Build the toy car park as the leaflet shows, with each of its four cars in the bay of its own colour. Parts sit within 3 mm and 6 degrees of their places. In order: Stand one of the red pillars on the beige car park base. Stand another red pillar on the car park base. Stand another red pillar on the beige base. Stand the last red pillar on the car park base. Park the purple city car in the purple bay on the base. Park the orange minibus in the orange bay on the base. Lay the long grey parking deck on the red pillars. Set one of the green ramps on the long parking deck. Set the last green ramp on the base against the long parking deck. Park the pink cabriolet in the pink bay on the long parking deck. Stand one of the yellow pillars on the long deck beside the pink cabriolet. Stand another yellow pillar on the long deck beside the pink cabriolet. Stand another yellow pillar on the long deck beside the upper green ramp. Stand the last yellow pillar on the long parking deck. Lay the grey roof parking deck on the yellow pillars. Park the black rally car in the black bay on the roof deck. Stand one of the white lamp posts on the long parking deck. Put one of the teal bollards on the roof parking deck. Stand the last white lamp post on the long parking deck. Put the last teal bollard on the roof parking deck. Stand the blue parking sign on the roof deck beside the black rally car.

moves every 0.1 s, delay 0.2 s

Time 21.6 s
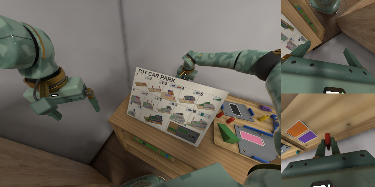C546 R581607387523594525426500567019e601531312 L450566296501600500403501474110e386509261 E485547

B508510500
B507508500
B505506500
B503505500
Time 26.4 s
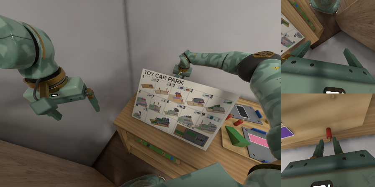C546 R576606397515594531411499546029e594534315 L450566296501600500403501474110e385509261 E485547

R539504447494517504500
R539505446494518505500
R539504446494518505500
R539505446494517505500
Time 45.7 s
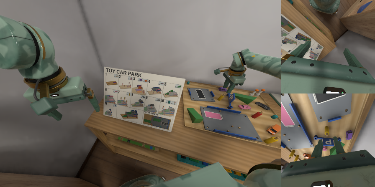C546 R641603363524597497514500599036e621535294 L449566296500600500403500474110e384510262 E485547

hold
hold
hold
hold
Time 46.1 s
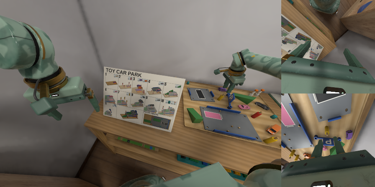C546 R641603363525597497514500599036e621535293 L449566296501600500403501474110e384510262 E485547

E488498
E462492
E429485
E400479
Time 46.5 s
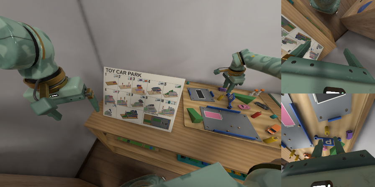C546 R640603364525597497513500599036e621535294 L449566296501600500404501473110e384510260 E485546

E386477
E390478
E412482
E446489
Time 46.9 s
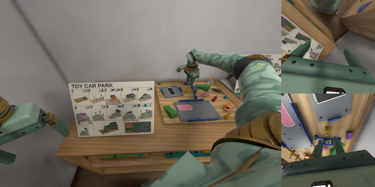C542 R584605404524597506476500597036e591536332 L430568272500600501419501441110e382511216 E464542

hold
hold
hold
hold
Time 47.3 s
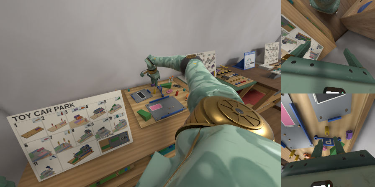C538 R529606420521597513449500586036e557538354 L421569248500600501441501420110e392512180 E447539

hold
hold
R512500498499504502500
R527501496498510504500
R543502494498516506500
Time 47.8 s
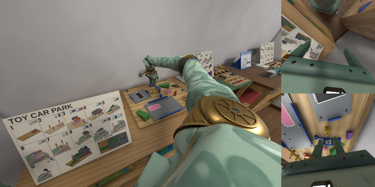C538 R529606420521597512450500586036e557538354 L421569247500600501441501419110e393512179 E446539

R553504493497519507500
R559504493497520507500
R560504493498520507500
R559503493499521508500
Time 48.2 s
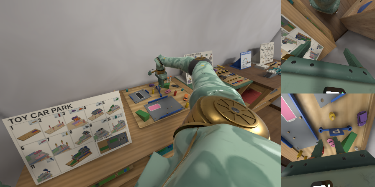C538 R547607418514599505470500596036e567539351 L421569247500600501441501419110e392512179 E446539

R555503494499520509500
R543502495500516507500
R529501497500511504500
R515500498
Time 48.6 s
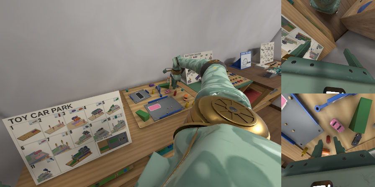C538 R571609415502600500500500600036e578540345 L421569247500600501441501419110e392512179 E446539

R504500499500501500500
hold
hold
R499508500500501500500
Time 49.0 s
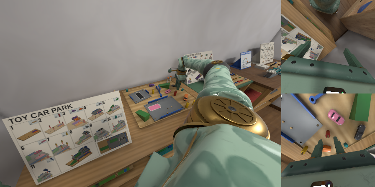C538 R577609415500600500507500600036e581540343 L421569247500600501441501419110e393512179 E446539

R499517500501502501500
R499523499
R500524499
R501519500
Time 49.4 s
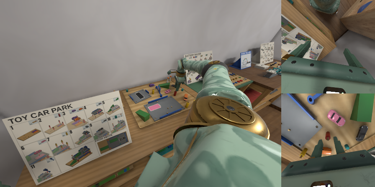C538 R576614415499600501509499600036e580541344 L421569247500600501441501419110e393512179 E446539

R501512500
R500508500
R500506500
R500504499
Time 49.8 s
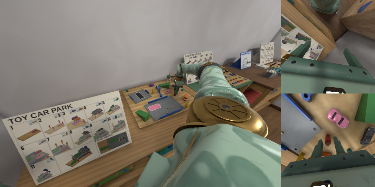C538 R576622415499600501509499600036e577542346 L421569247500600501441501419110e393512179 E446539

R500502499
hold
R500500500
R500500500500500500464
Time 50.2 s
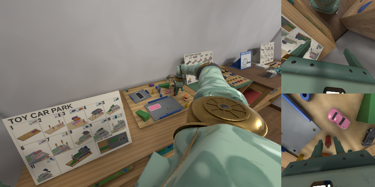C538 R576624415499600501509499600036e576543346 L421569247500600501441501419110e393512179 E446539

hold
hold
hold
hold
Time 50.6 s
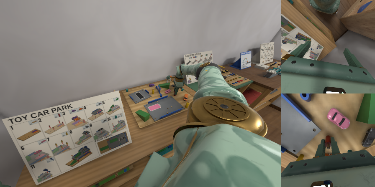C538 R576624415499600501509499600019e576543346 L421569247500600501441501419110e393512179 E446539

hold
hold
hold
R502499499
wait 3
R496487499
R489475497500498500500
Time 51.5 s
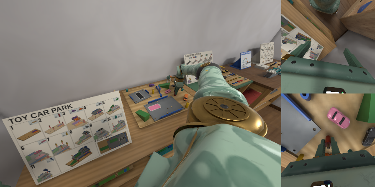C538 R577624415499600501509499600019e576543346 L421569247500600501441501419110e393512179 E446539

R471474491500492500500
R452479486499485500500
R441485483499482500500
R437491481499482500500
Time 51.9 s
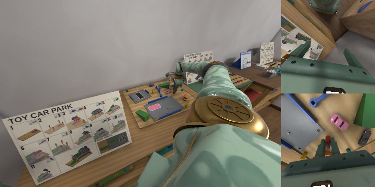C538 R570616413499600501504499600019e581541343 L421569247500600501441501419110e392512179 E446539

R436494481499481500500
R436497481499481500500
R436499481499482501500
R436500481500482501500e475497515
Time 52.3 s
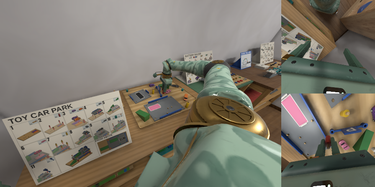C538 R544611405500600500476500597019e580540344 L421569247500600501441501419110e392512179 E446539

R436501481500481500500
R436500482500481500500
R437501481499482500500
R436500481500482501500
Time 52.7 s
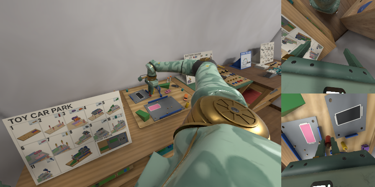C538 R513611396500600500447500585019e564539352 L421569247500600501441501419110e392512179 E446539

R437500481500482501500
R437501481500482501500
R438501482500482500500
R443502483500483500500
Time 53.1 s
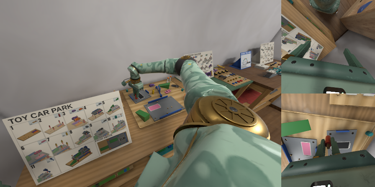C538 R488612389500600500429500570019e550539355 L421569247500600501441501419110e393512179 E446539

R457506487500487501500e461501498
R474508492501493501500
R488505497501497501500
hold
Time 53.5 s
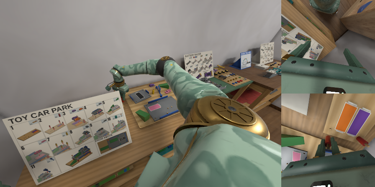C538 R465613382501600499414501551019e530539356 L421569247500600501441501419110e393512179 E446539

hold
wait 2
R501500499
R500501498
R499503497
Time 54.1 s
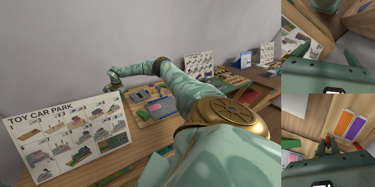C538 R461615381500600500413500549019e527540355 L421569247500600501441501419110e393512179 E446539

R498503496
R498504496
R499504497
R500505499
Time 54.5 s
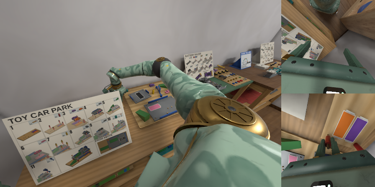C538 R461616380500600500413500549019e526541355 L421569247500600501441501419110e393512179 E446539

R501505499
R501505499
R501505500
R500505500
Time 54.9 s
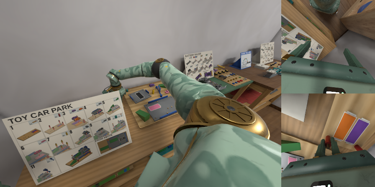C538 R461618379500600500413500549019e526542355 L421569247500600501441501419110e393512179 E446539

R500504500
hold
hold
R501500500500500500510
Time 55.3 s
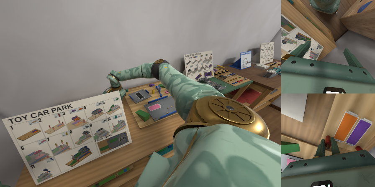C538 R461620379500600500413500549019e525543355 L421569247500600501441501419110e393512179 E446539

hold
hold
hold
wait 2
R504499501500503500500
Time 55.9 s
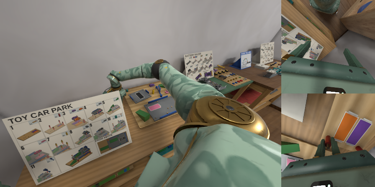C538 R461620380500600500413500549029e526543355 L421569247500600501441501419110e393512179 E446539

R510496503500507499500
R517495506500516499500
R521496507501528498500
R526497508501536497540
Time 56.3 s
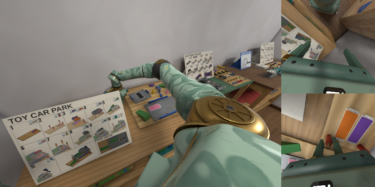C538 R463620380500600500415500553029e527542355 L421569247500600501441501419110e393512179 E446539

R529497510501538497540
R531497510502538498540
R532497510502537498511
R533496511501537497500
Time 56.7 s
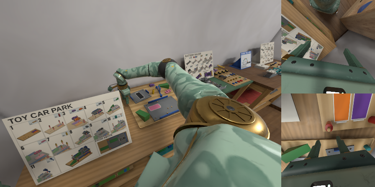C538 R473619384504600500450502587067e535542356 L421569247500600501441501419110e393512179 E446539

R535496512501538497500
R536497512501538497500
R536497511500538498500
R532497510500538498500
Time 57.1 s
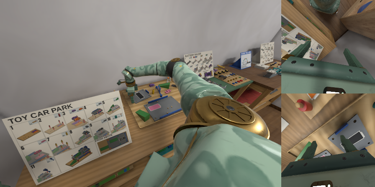C538 R490617390507600498512501599078e547541355 L421569247500600501441501419110e393512179 E446539

R528497508499537498500
R526497508498537498500
R526497508498538498500
R526497508499538498500
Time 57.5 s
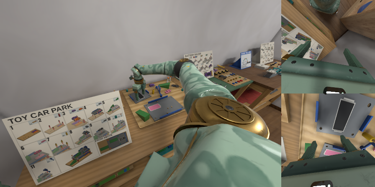C538 R502616393507599493559501581078e553542355 L421569247500600501441501419110e393512179 E446539

R527497508499537498500
R527497509498537499500
R528497509498537499500
R525498508499532498500
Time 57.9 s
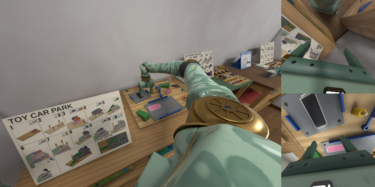C538 R513615397504599486593501536078e559542353 L421569247500600501441501419110e393512179 E446539

R519498506499525499500
R512498504499515499500
R505499502500506500500
hold
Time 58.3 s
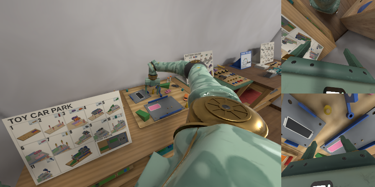C538 R523614401498598483599500488078e564542352 L421569247500600501441501419110e393512179 E446539

hold
hold
B498498503
B494493514
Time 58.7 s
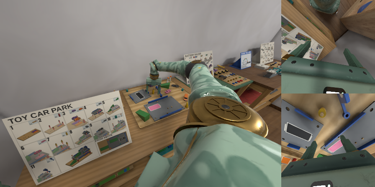C538 R525614401497598483599500483078e564542351 L421569247500600501441501419110e393512179 E446539

B488486530
B482479544
B478474555
B475470563
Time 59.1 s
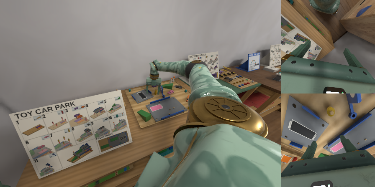C538 R525614401497598483599500483078e566542350 L421569247500600501441501419110e391512181 E446539

B474468567
B474468566
B476470562
B479475553
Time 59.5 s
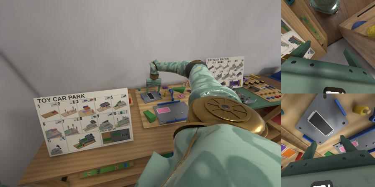C538 R525614401497598483599500483078e565542350 L421569247500600501441501419110e389512182 E446539

B484481540
B490488525
B496495511
hold
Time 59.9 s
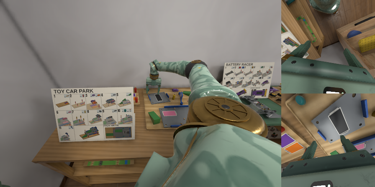C538 R524614401497598483599500483078e564542351 L421568247500600501441501419110e391512180 E446539

hold
hold
R502499500500502500500
R507499503500510501500
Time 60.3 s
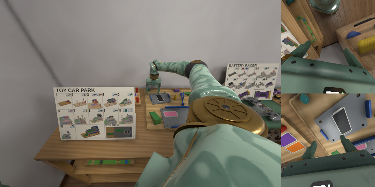C538 R525614401497598483599500483078e565542351 L421569247500600501441501419110e393512179 E446539

R514498506499520501500
R521497509499530501500
R526497511499537502500
R528497513499540502500
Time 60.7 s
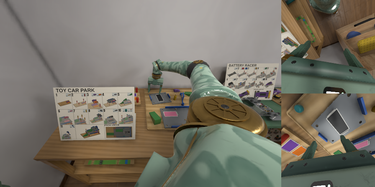C538 R529614403492598483593501463078e566542351 L421569247500600501441501419110e393512179 E446539

R529497513499540502500
R529497513499540502500
R530497513499541502500
R529496514499541502500
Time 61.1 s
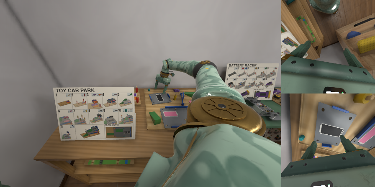C538 R541613409480597489555502417078e572542348 L421569247500600501441501419110e393512179 E446539

R529496514499540502500
R531497515500540502500
R532497515502541502500
R532496515503541502500
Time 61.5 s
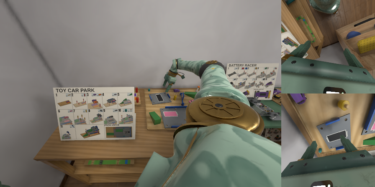C538 R554612415474596501497500400078e578541345 L421569247500600501441501419110e393512179 E446539

R532496515503540502500
R533497515502540502500
R534497514502541502500
R534496514503541501500
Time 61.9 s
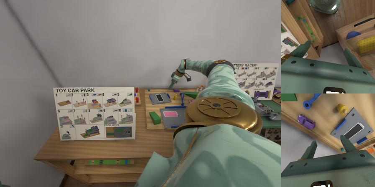C538 R568610422477595519440501420078e583539342 L421569247500600501441501419110e393512179 E446539

R533496513503539501500
R527497511502531501500
R519498507501522501500
R510499504501512501500
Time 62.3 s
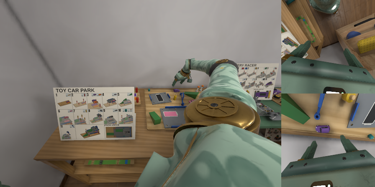C538 R582609428490594532405501467078e585538341 L421569247500600501441501419110e393512179 E446539

R504499501
hold
R500499499500500499500
hold
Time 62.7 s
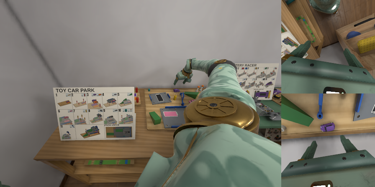C538 R586609430493594534402499482078e584538341 L421569247500600501441501419110e393512179 E446539

hold
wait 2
R499500500
hold
R499499501
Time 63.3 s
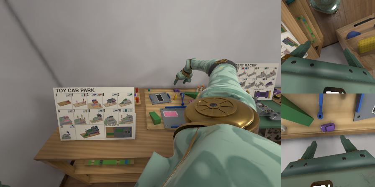C538 R586609429494594534402500482078e584538341 L421569247500600501441501419110e393512179 E446539

hold
hold
hold
R499511499500501502500
R499523498501501503500
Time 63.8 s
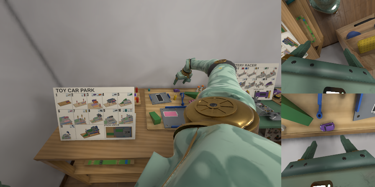C538 R585609430494594534402500482078e584538341 L421569247500600501441501419110e393512179 E446539

R499531499
R500533499
R500527499
R501518500
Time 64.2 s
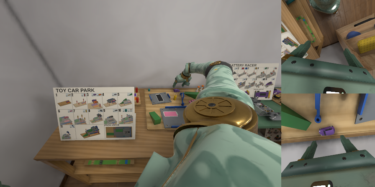C538 R585617429492594534401498483078e582541343 L421569247500600501441501419110e393512179 E446539

R501511500
R500508499
R500506499
R500504500
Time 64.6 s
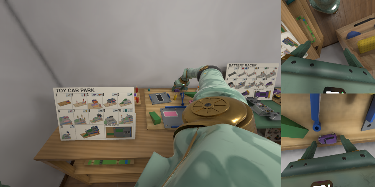C538 R585627430492593535401498483078e577546345 L421569247500600501441501419110e393512179 E446539

hold
hold
hold
R500499499500500500460
